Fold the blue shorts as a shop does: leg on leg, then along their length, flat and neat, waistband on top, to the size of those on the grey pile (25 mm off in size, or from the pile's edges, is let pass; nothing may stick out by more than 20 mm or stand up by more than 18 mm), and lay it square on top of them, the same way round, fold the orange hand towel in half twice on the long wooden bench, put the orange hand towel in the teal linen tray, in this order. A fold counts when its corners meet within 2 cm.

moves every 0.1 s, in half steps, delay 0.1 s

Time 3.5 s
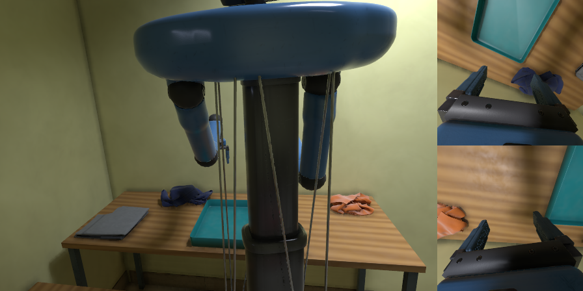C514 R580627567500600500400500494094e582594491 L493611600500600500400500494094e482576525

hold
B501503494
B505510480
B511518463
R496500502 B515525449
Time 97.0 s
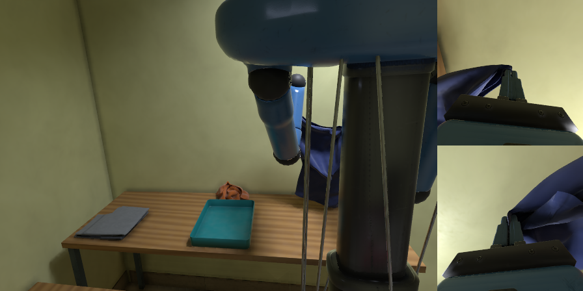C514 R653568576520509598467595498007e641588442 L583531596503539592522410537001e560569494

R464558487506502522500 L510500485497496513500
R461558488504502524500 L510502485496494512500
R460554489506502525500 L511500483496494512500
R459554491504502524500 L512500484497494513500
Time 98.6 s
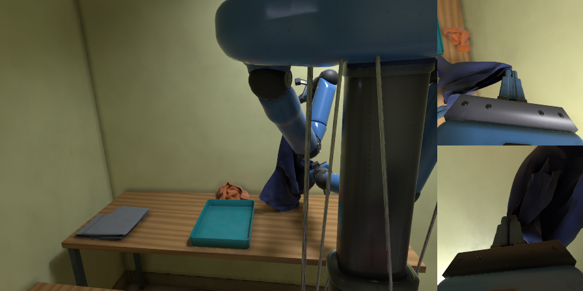C514 R614612570520508598413547514007e632588441 L594533583469547583547432556001e577563491

R490504500
hold
hold
R501498498
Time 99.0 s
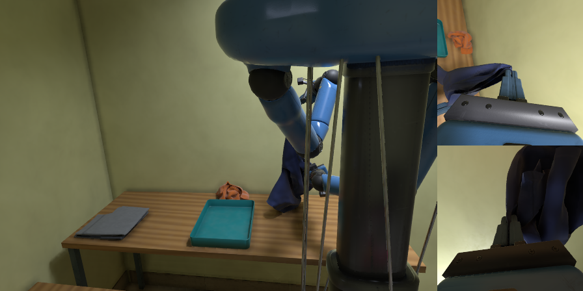C514 R611614570520508598410542514007e631587442 L595534582466547581548434558001e578562491

hold
hold
hold
hold
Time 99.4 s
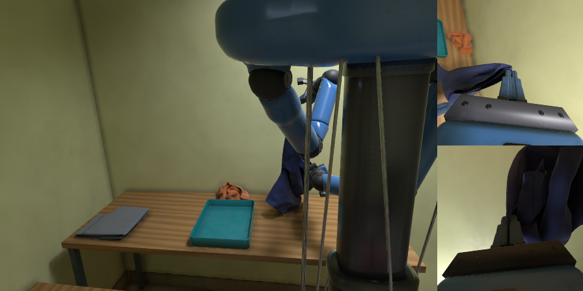C514 R611614570520509598410542514007e631587442 L595534582466547582548434558001e578562491

hold
hold
hold
hold
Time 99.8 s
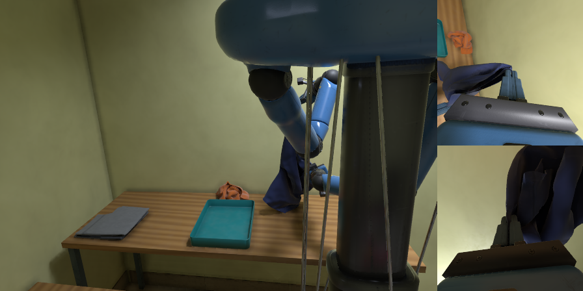C514 R611614570520509598410542514007e631587442 L595534582466547582548434558001e578562491

hold
hold
hold
hold
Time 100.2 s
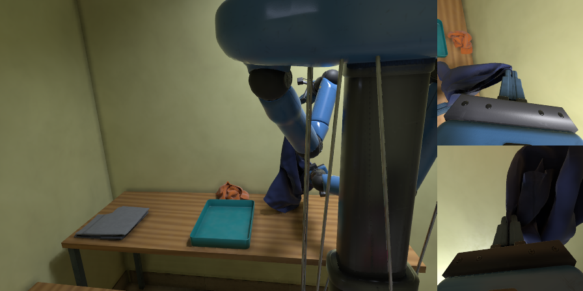C514 R611614570520509598410542514007e631587442 L595534582466547582548434558001e578562491

hold
hold
R500498500500500500512
hold
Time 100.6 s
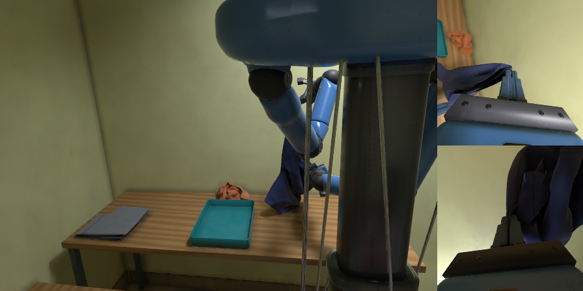C514 R611614570520509598410542514007e631587442 L595534582466547582548434558001e578562491

hold
hold
hold
hold
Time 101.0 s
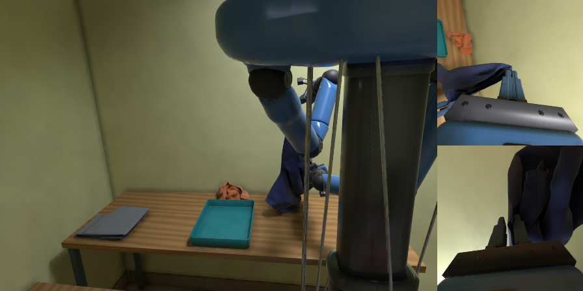C514 R611614570520509598410542514019e631587442 L595534582466547582548434558001e578562491

hold
hold
hold
hold
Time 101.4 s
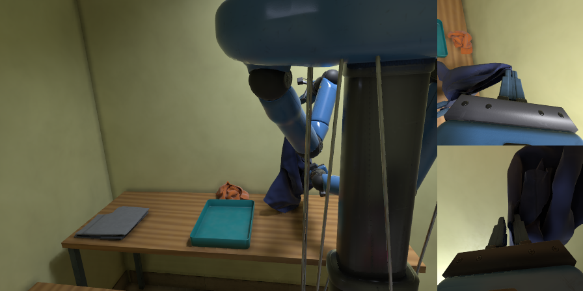C514 R611614570520509598410542514019e631587442 L595534582466547582548434558001e578562491

hold
hold
hold
hold
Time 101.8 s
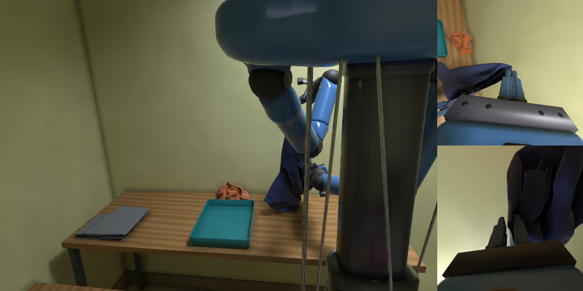C514 R611614570520509598410542514019e631587442 L595534582466547582548434558001e578562491

hold
hold
hold
hold
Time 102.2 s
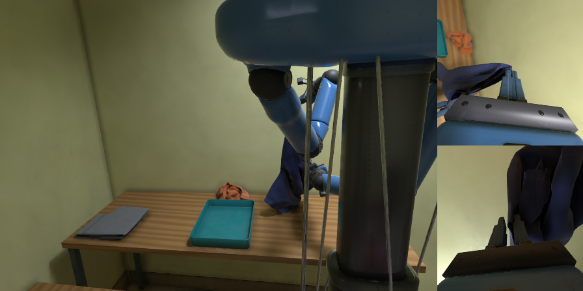C514 R611614570520509598410542514019e631587442 L595534582466547582548434558001e578562491

hold
hold
hold
hold
hold
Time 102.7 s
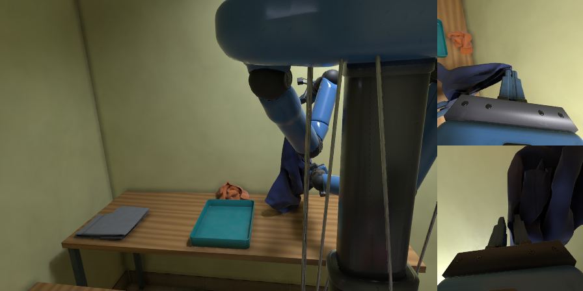C514 R611614570520509598410542514019e631587442 L595534582466547582548434558001e578562491

hold
hold
hold
hold
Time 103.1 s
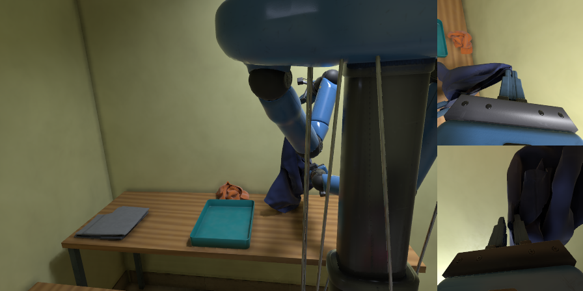C514 R611614570520509598410542514019e631587442 L595534582466547582548434558001e578562491

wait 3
R500500497
R500502497
R500506497
R501508496
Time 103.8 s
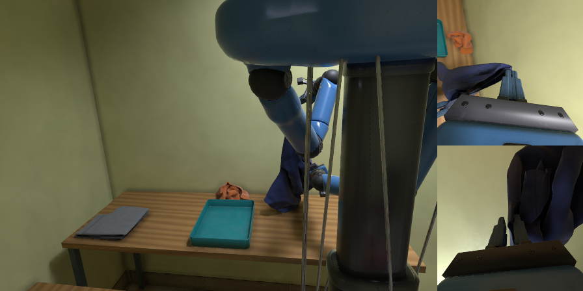C514 R611614570520509598410542514019e631587442 L595534582466547582548434558001e578562491

R501510493
R502512491
R501510493
R501510493
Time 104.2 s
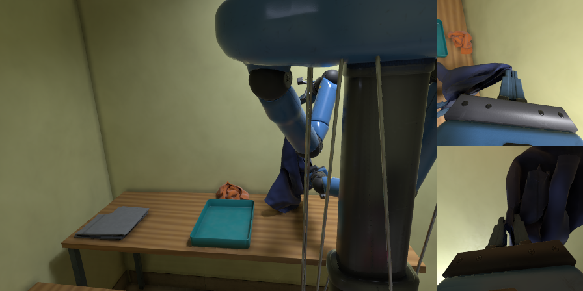C514 R611616569520509598410542514019e631587442 L595534582466547582548434558001e578562491

hold
R500502497
hold
hold
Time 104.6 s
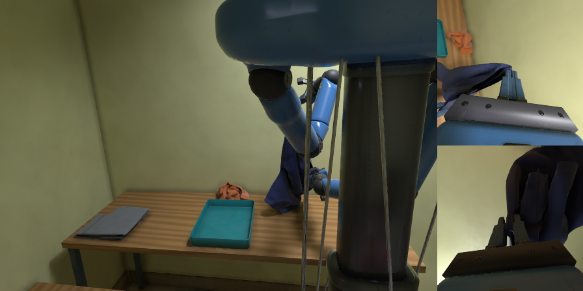C514 R611618568520509598410542514019e631587441 L595534582466547582548434558001e578562491

hold
hold
hold
hold
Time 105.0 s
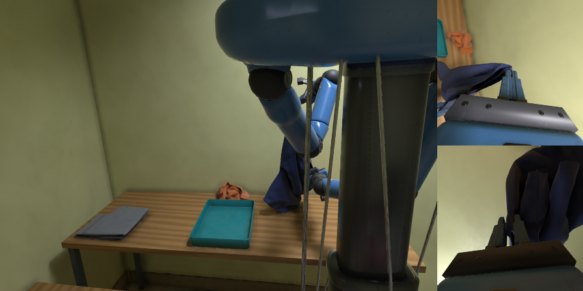C514 R611618568520509598410542514019e631587441 L595534582466547582548434558001e578562491

hold
hold
hold
hold
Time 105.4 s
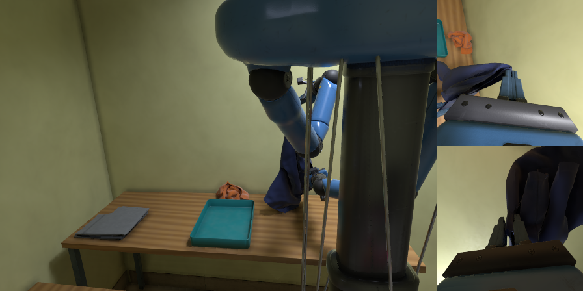C514 R611618568520509598410542514019e631587441 L595534582466547582548434558001e578562491

hold
hold
hold
hold
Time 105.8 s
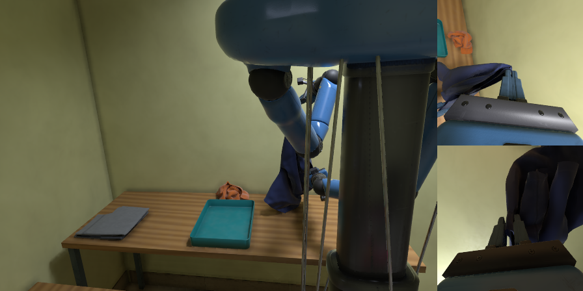C514 R611618568520509598410542514019e631587441 L595534582466547582548434558001e578562491

hold
hold
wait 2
R496498499500500500540
R491500498
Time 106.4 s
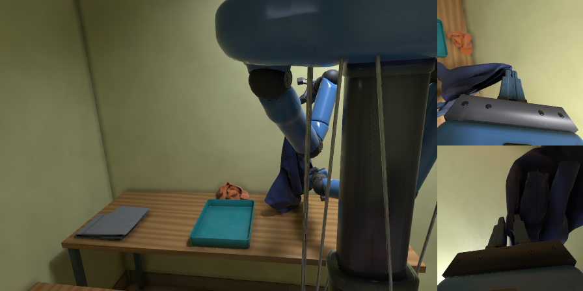C514 R611618568520509598410542514019e631587441 L595534582466547582548434558001e578562491

R484500498
R478498498
R474500497
R471500498
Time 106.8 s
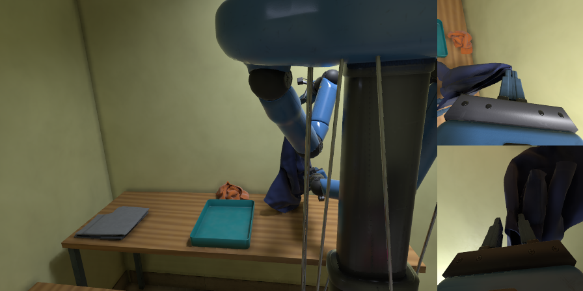C514 R608618568520509598410542514042e630587442 L595534582466547582548434558001e578562491

R471500498
R470500497
R468498495
R468498495
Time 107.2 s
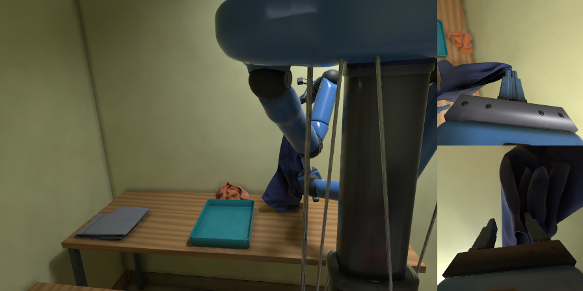C514 R602618567520509598410542514059e627586444 L595534582466547581548434558001e578562491

R469500491499500502500
R470498487
R473498486
R480500487
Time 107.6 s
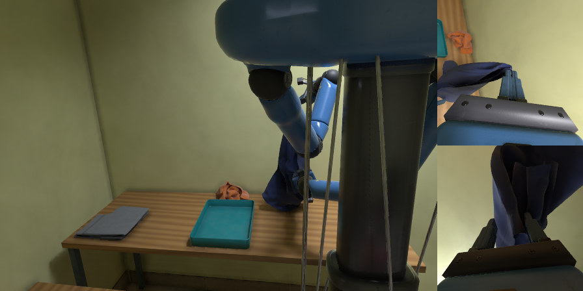C514 R595618566520509598410542514059e624585445 L595534582466547581548434558001e578562491

R487500490
R492500494
hold
hold
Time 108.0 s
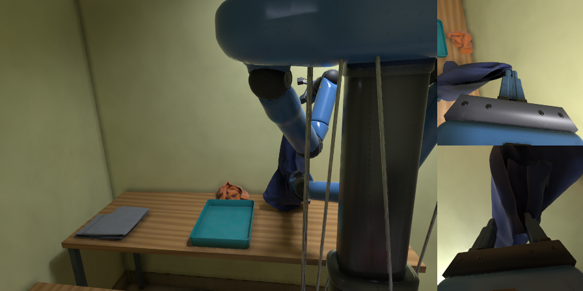C514 R591618563520509598410542514059e623585445 L595534582466547582548434558001e578562491

hold
hold
R500498497
hold
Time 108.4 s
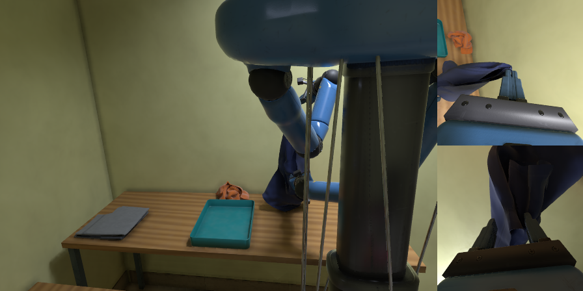C514 R591618563520509598410542514059e623585445 L595534582466547582548434558001e578562491

hold
hold
hold
hold
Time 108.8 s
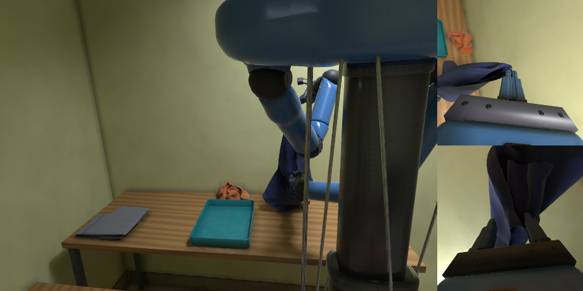C514 R591618563520509598410542514059e623585444 L595534582466547582548434558001e578562491

hold
hold
hold
hold
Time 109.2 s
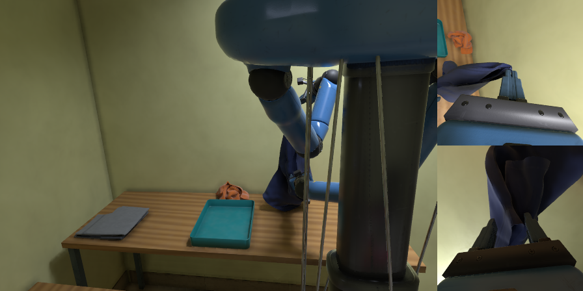C514 R591618563520509598410542514059e623585444 L595534582466547582548434558001e578562491

hold
hold
hold
hold
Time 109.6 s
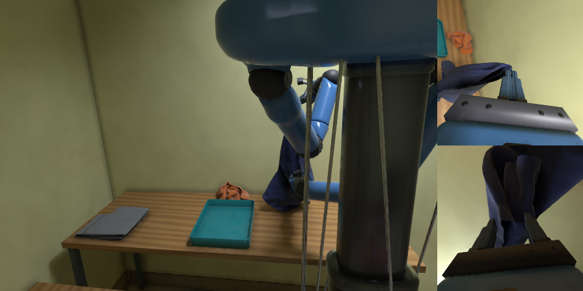C514 R591618563520509598410542514059e623585444 L595534582466547582548434558001e578562491

hold
hold
hold
hold
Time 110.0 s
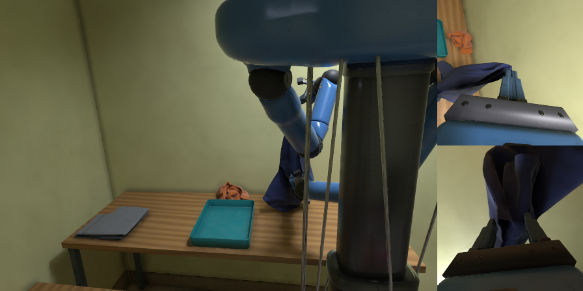C514 R591618563520509598410542514059e623585444 L595534582466547582548434558001e578562491

hold
hold
hold
hold
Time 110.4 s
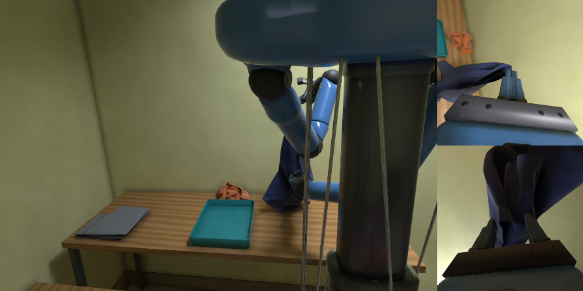C514 R591618563520509598410542514059e623585444 L595534582466547582548434558001e578562491

hold
hold
hold
hold
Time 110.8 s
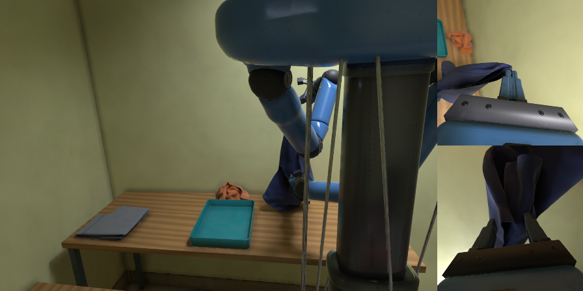C514 R591618563520509598410542514059e623585444 L595534582466547582548434558001e578562491

hold
hold
hold
hold
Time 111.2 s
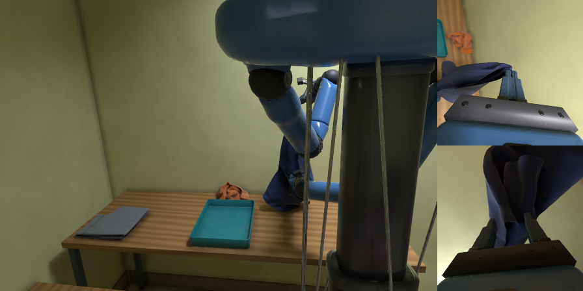C514 R591618563520509598410542514059e623585444 L595534582466547582548434558001e578562491

hold
hold
hold
hold
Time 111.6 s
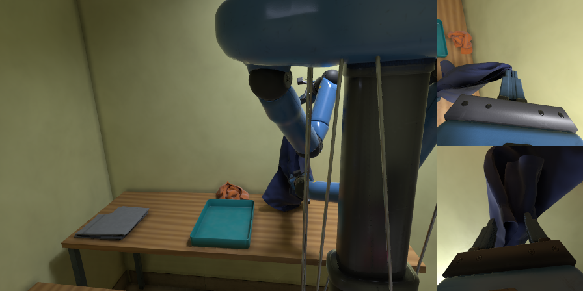C514 R591618563520509598410542514059e623585444 L595534582466547582548434558001e578562491

hold
hold
hold
hold
hold
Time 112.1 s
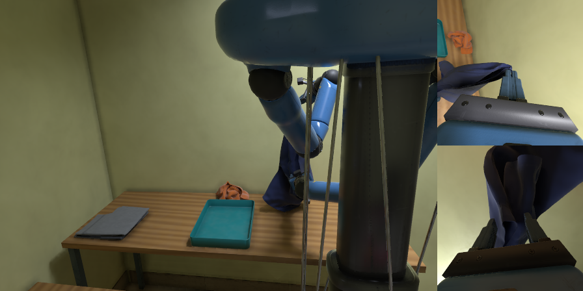C514 R591618563520509598410542514059e623585444 L595534582466547582548434558001e578562491

hold
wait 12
R501498496501500498473
R502498494
R501498493
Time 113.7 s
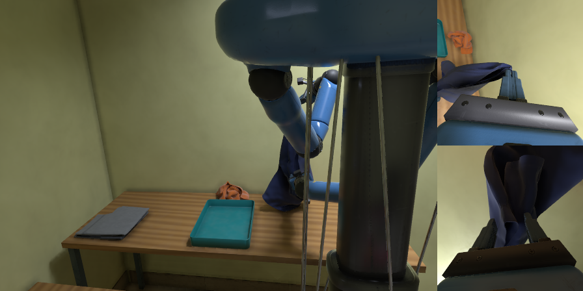C514 R591618563520509598410542514059e623585444 L595534582466547582548434558001e578562491

R499498494
hold
hold
hold
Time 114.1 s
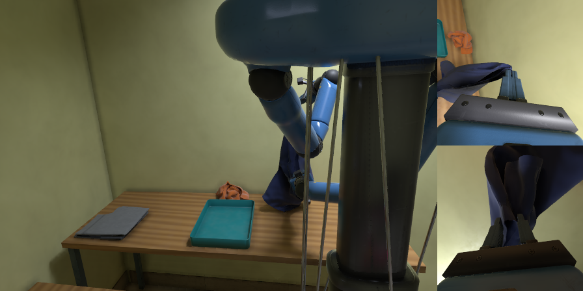C514 R591618562520509598410542514032e624586443 L595534582466547582548434558001e578562491

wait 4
R501500498500500500490
R501500498500500500490
R500498497500500500490
R498498499
hold
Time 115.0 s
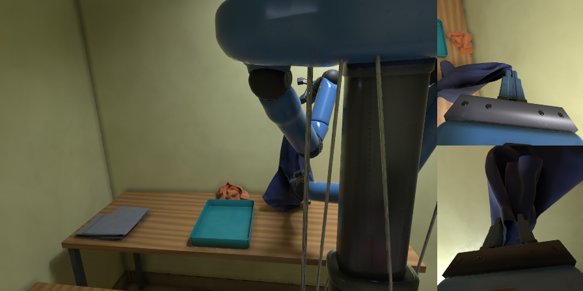C514 R591618562520509598410542514032e624586443 L595534582466547582548434558001e578562491

hold
hold
R501500498500500500490
R501500498500500500490
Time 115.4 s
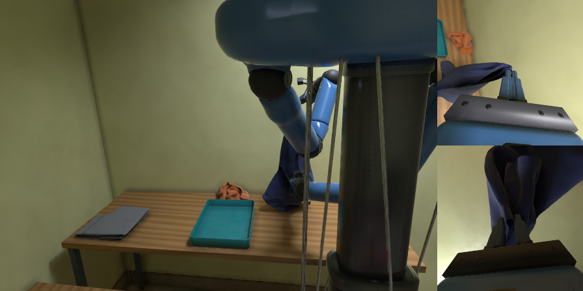C514 R591618562520509598410542514015e624586443 L595534582466547582548434558001e578562491

R500498500500500500494
R500498500500500500494
R498498499500500500494
hold
hold
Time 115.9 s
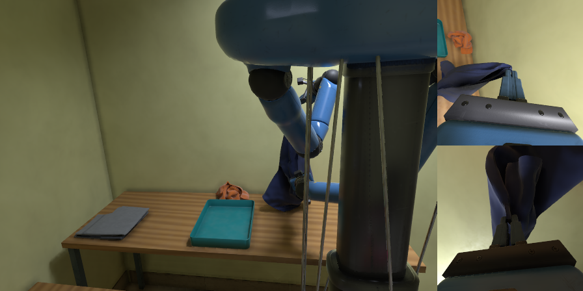C514 R591618562520509598410542514004e624586443 L595534582466547581548434558001e578562491

R501500498
hold
hold
hold
